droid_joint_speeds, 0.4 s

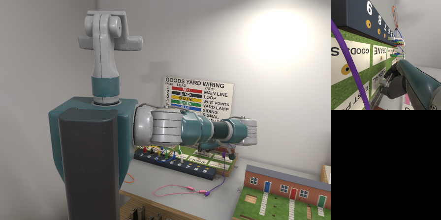R joints 68 57 -93 53 -22 51 23, 654 -359 51, 72 11 -69, -16 99 -1, 12, tips 15 28 125, 15 67 126, 7 43 74, -10 40 66, -22 39 60. Torso joints 729. Camera -616 -199 675, 95 4 -30, 5 -100 2

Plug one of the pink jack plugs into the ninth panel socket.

[0.22, 0.35, -0.10, 0.52, -0.20, 0.00, 0.29, 0.87, 0.000, 0.000, 0.000, 0.000, 0.000, 0.000, 0.000, 0.000, 0.000, 0.000, 0.000, 0.000, 0.000, 0.000, 0.000, 0.000]
